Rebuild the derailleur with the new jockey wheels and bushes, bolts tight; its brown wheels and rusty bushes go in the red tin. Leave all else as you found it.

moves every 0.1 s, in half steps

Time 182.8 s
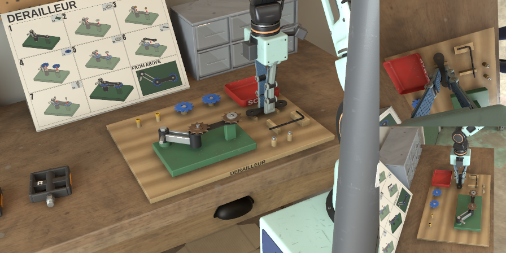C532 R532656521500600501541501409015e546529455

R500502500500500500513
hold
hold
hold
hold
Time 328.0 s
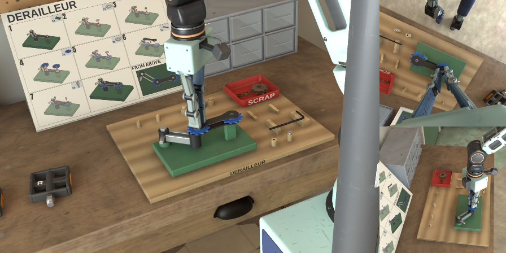C532 R492638482500600501454501411015e532517422

hold
hold
hold
R500490500
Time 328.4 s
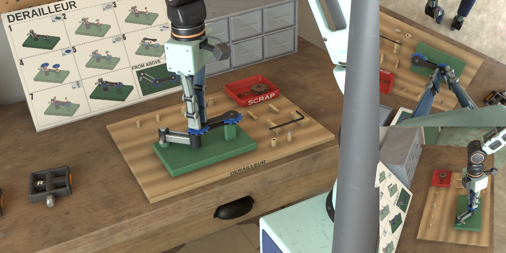C532 R492638482500600501455501411017e532517422

R503480501500496500500
R514476504501480502500
R528478507501460502500
R548488511500432500500
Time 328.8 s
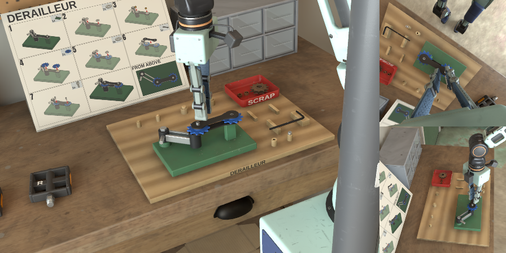C532 R497633483499600501476501403017e536515421

R562496512499408498500
R570500513499400498500
R572500513500398500500
R572502513500396500500
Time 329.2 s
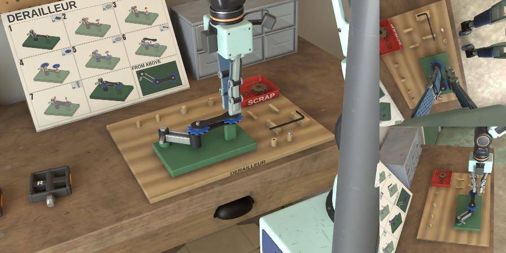C532 R512633485499600501550501414017e544513421

R569502514499398498500
R562506512499410498500
R556516510500418500500
R562534512500412500500
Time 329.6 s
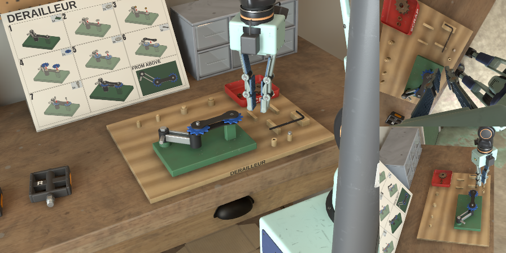C532 R526636488499600501594501466017e549512421

R566552513499406498500
R566558513499404498500
R561554510502410499500
R543540508502436499500
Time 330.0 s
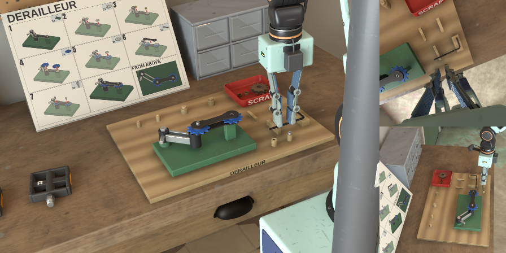C532 R540648490499600500595500532017e551515429

R523528505502464499500
R507514502500486500500
hold
hold
hold
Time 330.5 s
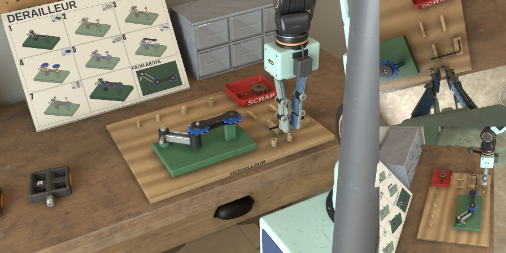C532 R542651491499600500591500541017e551516432

hold
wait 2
R500510500
R500518500
R500518500
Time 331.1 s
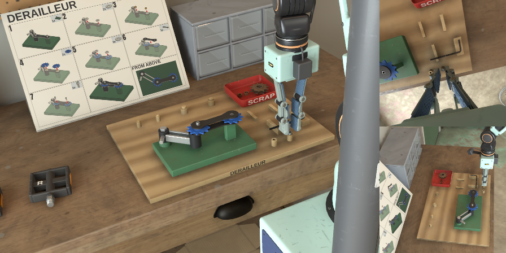C532 R542653491499600500591500541017e551516434

R500514500
R500508500
R500504500
hold
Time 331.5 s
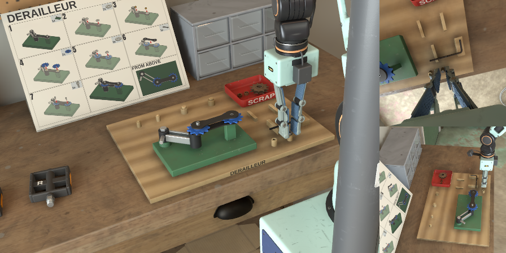C532 R542655491500600500591500541017e550517435

hold
R500500500500500500483
hold
hold
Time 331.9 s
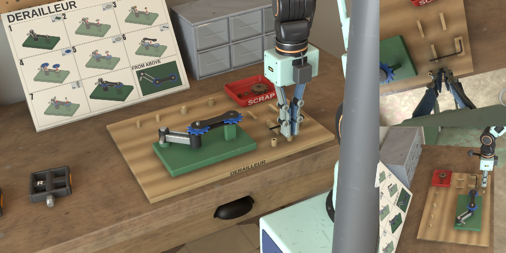C532 R542655491499600500591500541008e550517435

hold
hold
hold
R500496500
R500490500
